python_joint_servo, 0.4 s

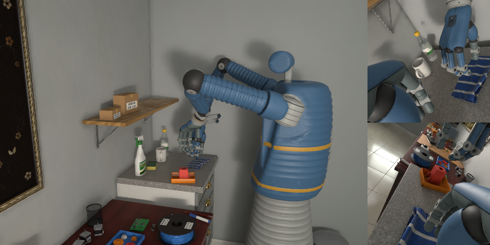R joints 121 14 -14 97 -119 50 29, 590 -355 944, -1 0 -100, 18 98 0, 60, tips 26 32 198, 37 118 200, 7 118 199, -22 119 194. L joints 111 18 61 116 -122 -44 76, 569 -79 1066, 0 0 -100, -77 64 0, 41, tips 27 -41 198, 37 -108 199, 7 -108 199, -22 -109 194. Torso joints 406. Camera 128 1709 1637, 26 -94 -21, -96 -27 0
right.servo_j([2.108, 0.236, -0.249, 1.689, -2.075, 0.869, 0.514])
right.gripper.move(0.060)
right.move_thumb(0.026, 0.032, 0.198)
right.move_index(0.037, 0.118, 0.200)
right.move_middle(0.007, 0.118, 0.199)
right.move_ring(-0.022, 0.119, 0.194)
left.servo_j([1.933, 0.319, 1.059, 2.021, -2.135, -0.776, 1.329])
left.gripper.move(0.041)
left.move_thumb(0.027, -0.041, 0.198)
left.move_index(0.037, -0.108, 0.199)
left.move_middle(0.007, -0.108, 0.199)
left.move_ring(-0.022, -0.109, 0.194)
torso.move(0.406)

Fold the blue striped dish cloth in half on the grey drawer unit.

right.servo_j([2.058, 0.214, -0.228, 1.622, -2.151, 0.912, 0.492])
right.gripper.move(0.061)
right.move_middle(0.007, 0.118, 0.200)
right.move_ring(-0.022, 0.119, 0.193)
left.servo_j([1.933, 0.319, 1.059, 2.021, -2.134, -0.776, 1.328])
left.move_thumb(0.027, -0.042, 0.198)
